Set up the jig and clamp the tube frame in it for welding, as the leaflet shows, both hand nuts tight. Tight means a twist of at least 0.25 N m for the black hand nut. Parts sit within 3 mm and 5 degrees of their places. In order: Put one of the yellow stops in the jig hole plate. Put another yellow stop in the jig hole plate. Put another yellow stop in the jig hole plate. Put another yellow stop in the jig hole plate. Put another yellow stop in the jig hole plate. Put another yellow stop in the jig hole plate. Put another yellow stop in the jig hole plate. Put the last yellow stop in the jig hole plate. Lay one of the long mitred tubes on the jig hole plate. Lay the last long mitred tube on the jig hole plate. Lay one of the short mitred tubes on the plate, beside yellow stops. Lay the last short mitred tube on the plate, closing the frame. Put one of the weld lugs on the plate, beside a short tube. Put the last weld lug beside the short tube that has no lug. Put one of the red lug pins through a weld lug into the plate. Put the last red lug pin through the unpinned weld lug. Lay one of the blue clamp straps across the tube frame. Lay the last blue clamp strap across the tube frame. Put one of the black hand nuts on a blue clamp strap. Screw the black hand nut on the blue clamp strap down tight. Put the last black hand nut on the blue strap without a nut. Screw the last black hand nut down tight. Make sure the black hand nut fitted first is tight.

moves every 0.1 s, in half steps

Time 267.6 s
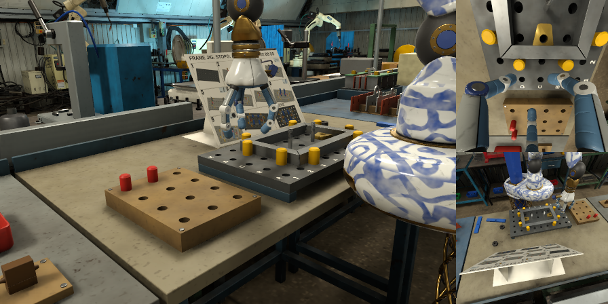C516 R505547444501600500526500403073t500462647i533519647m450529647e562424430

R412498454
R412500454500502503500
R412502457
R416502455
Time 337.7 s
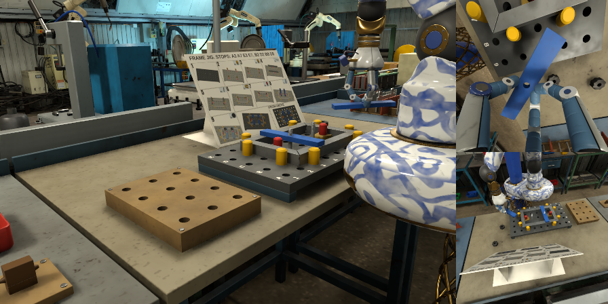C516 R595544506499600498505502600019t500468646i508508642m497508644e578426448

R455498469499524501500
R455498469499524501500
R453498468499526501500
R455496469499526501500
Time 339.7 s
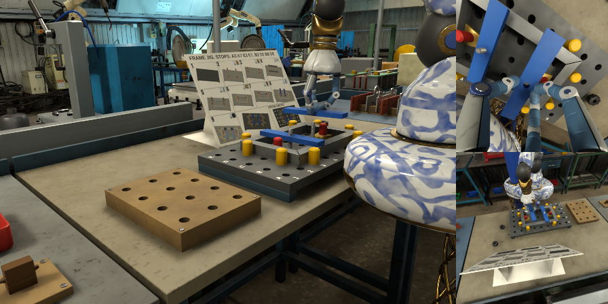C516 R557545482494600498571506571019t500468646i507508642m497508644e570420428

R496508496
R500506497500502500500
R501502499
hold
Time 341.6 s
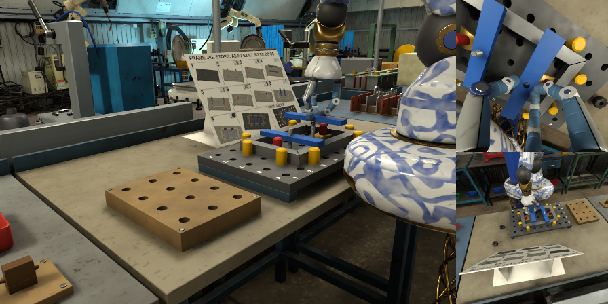C516 R557548481491600499573507568019t500468646i507508642m497508644e569421430

hold
hold
hold
hold
R500498497
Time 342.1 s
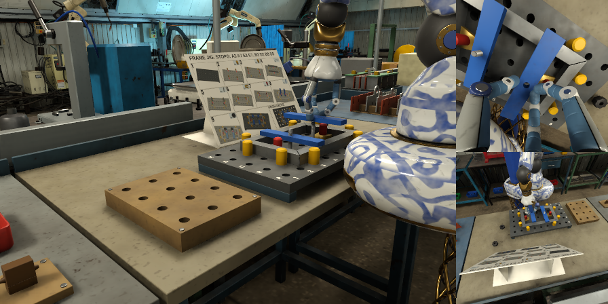C516 R557548481491600499573507568018t500468646i507508642m497508644e569421430

R500502497
R501504499500502503500
R501504501
R501504501
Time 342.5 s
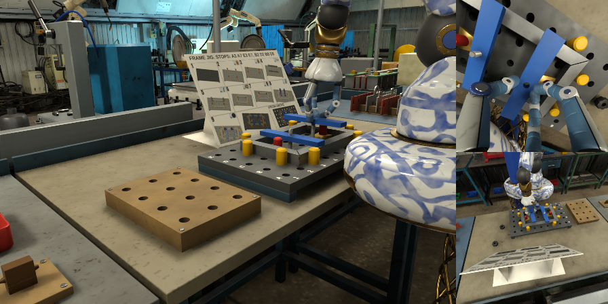C516 R557550481490600500573507568018t500468646i507508642m497508644e569421430

R500506500
R501506499
R501504499
R500504500
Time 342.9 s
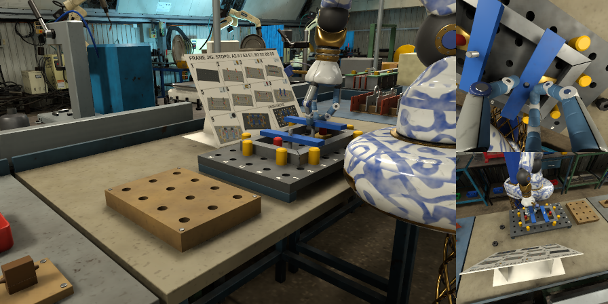C516 R557551481490600500573508568018t500468646i507508642m497508644e568422432

R500504500
R500506500
R500506500
R500506500
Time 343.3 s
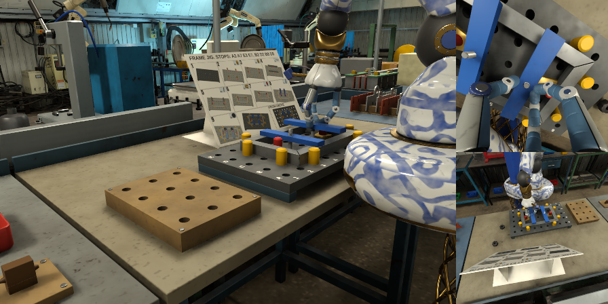C516 R557553481490600500573507568018t500468646i507508642m497508644e567423433

R500504500
R501504499
R501506499
R501506501
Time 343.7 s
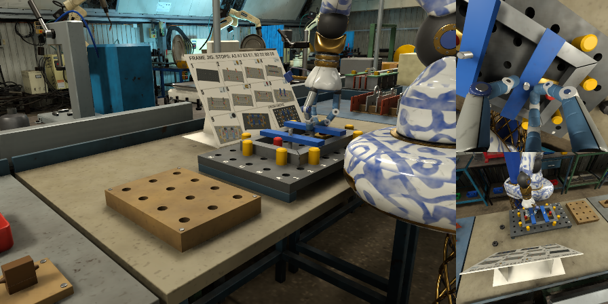C516 R557555481490600500573507568018t500468646i507508642m497508644e566423434

R501504501
R501502501m515478483
R500502500
R500502500
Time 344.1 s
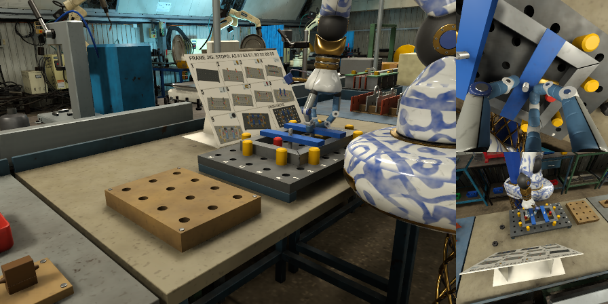C516 R557556481490600500573507568018t500468646i507508642m496508644e565424435

hold
hold
R500496500
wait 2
R500498500
R500500500t500521492i487489490m514482486
Rt500509497i494495496m506492495
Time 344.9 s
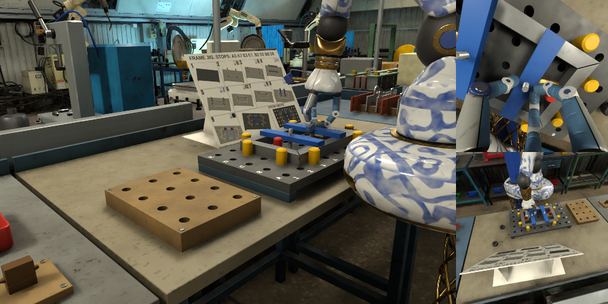C516 R557556481490600500573507568018t500467646i507508642m496507644e565424435

Rt500499500i501500500m499500500
Rt500499500i501501500m499501500
Rt500499500i501501500m499501500
Rt500499500i501501500m498501500
Rt500497500i504502500m495502500
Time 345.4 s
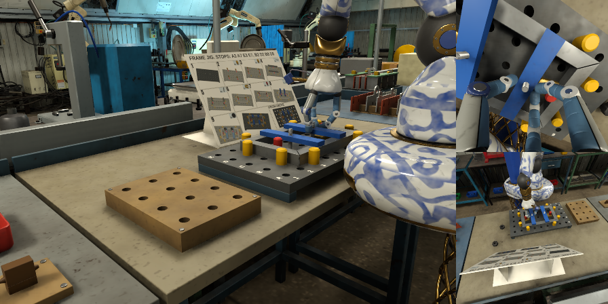C516 R557556481490600500573508568024t500464647i509509643m494509645e565424435

Rt500490500i517508503m481507501
Rt500486500i523511504m471512502
Ri521510503m475511502
Rt500495500i514506501m484507501
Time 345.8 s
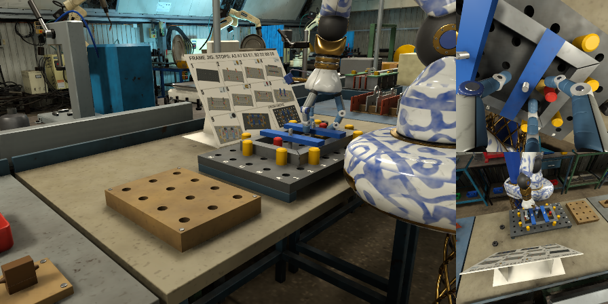C516 R557556481490599500573508568063t500452647i529519646m470519647e566424435

Rt500501500
Rt500503500
Rt500504500m499500500
Rt500504500i501500500
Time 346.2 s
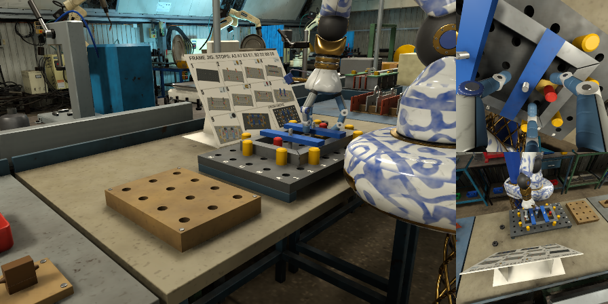C516 R557556481490599500573508568072t500453647i536521646m463522647e566424435

Rt500504500
hold
Ri499499500m501499500
R500492500t500502500i498499500m502499500
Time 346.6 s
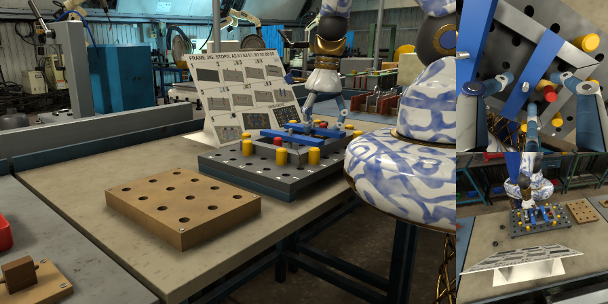C516 R557556481490600500573508568069t500457647i536521646m464521647e566424435

R500480500t500509498i490494498m511494498
R500466500t500504500i498499500m502498500
R500454500500498500500t500508498i491495498m509494497
R505454507501490499500t500498501i503502501m497502501
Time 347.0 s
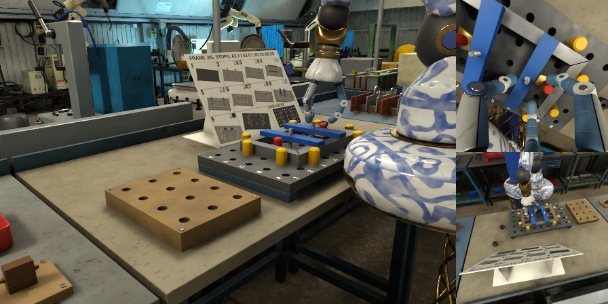C516 R557548481490599500572508569052t500465646i529517645m471516645e569421431

R511464515501482499500
R519480523501472499500
R524492530503466497500
R528500531503464497500
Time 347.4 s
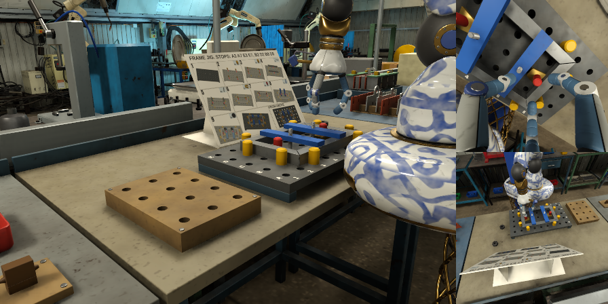C516 R562545486491600500557505582061t500461647i533519646m467520647e572420431

R528502531503462497500
R528502531503462497500
R528500531504462498500
R527502530504462498500
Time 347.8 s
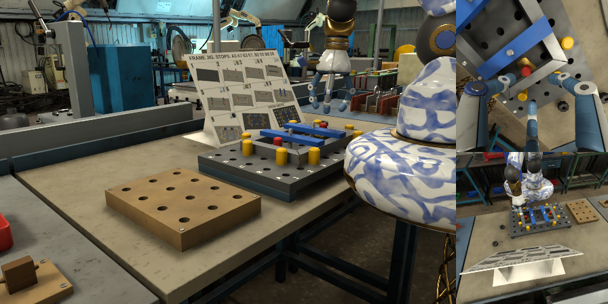C516 R568545493493600499532503595062t500461647i534519646m467520647e572422436

R527502533503462497500
R525502531503462497500
R527502533503464497500
R528500531503464500500
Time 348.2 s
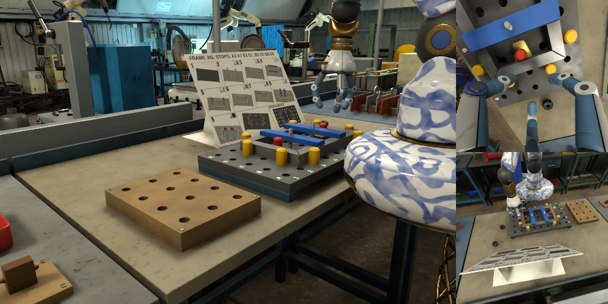C516 R574546500495600499506501600062t500461647i534519646m467520647e573424441

R528500534501462499500
R528500534503462497500
R528500534503462497500
R528500534501462499500
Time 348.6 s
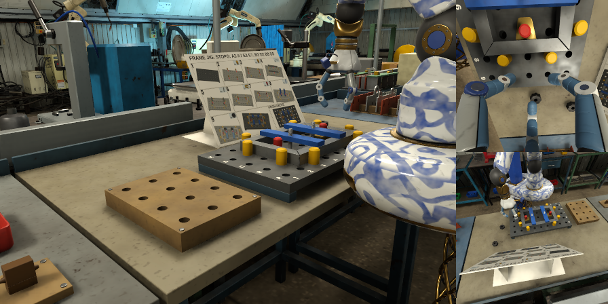C516 R581546507496600499478500598062t500461647i534519646m467520647e575426446

R527502533501464499500
R527502533504464498500
R527502533504462498500
R528502534501462499500
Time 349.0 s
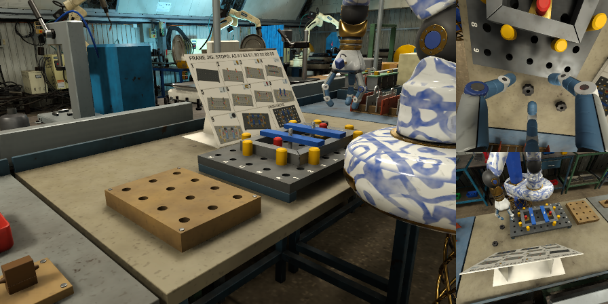C516 R586546515497600500452499588062t500461647i534519646m467520647e577428452

R528502534501462499500
R527502533501462499500
R525500531503464497500
R524500530503464497500
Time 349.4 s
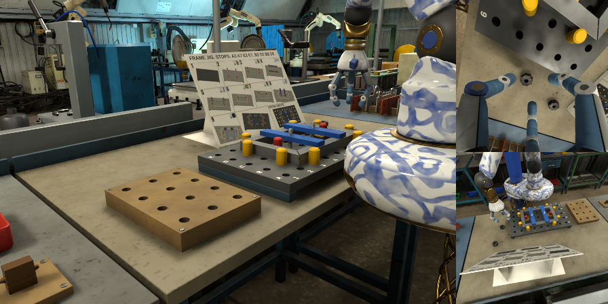C516 R592546522499600500431499572062t500461647i534519646m467520647e580431457

R524500530501464499500
R524506524501466499500
R519514520501470499500
R513522515501472499500
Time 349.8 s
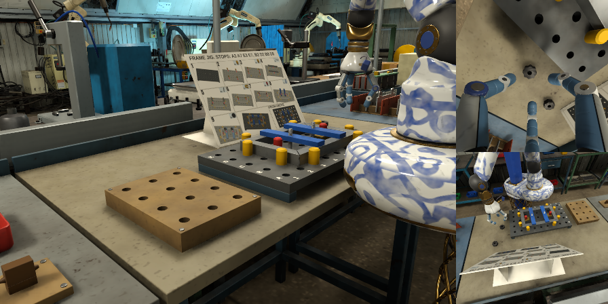C516 R596548527500600500416500554062t500461647i534519646m467520647e583434461

R509530511500474500500
R506536505500476500500
R503540503501478499500
R503538500501482499500
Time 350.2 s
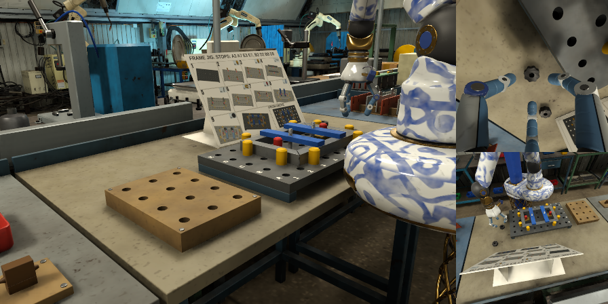C516 R597556529500600500408500538062t500461647i534519646m467520647e585437466

R500538500500484500500
R500530500500486500500
R500526500500488500500
R501518501501492501500
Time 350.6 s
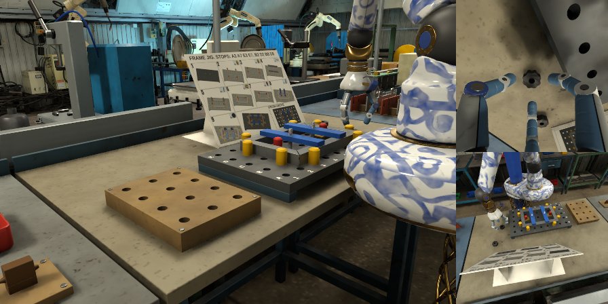C516 R597562529500600500404500529062t500461647i534519646m467520647e586440469

R501512501500494500500
R500508500
hold
hold
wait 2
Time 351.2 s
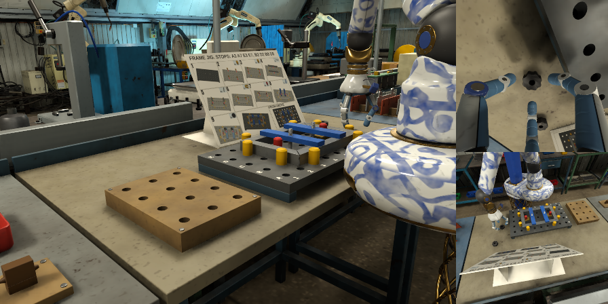C516 R597564529500600499404500527062t500461647i534519646m467520647e586442470

R500504500
R500510500
R500514500
R499518499
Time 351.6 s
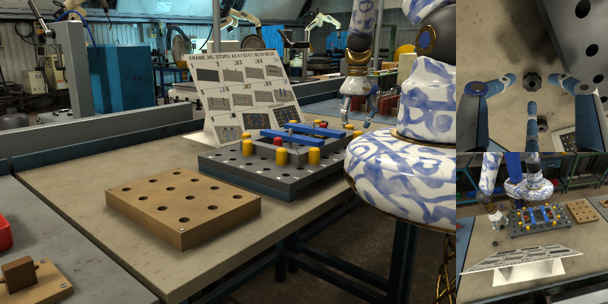C516 R597566529500600499404501528062t500461647i534519646m467520647e586442471

R499520499
R500520500
R500516503
R501512501
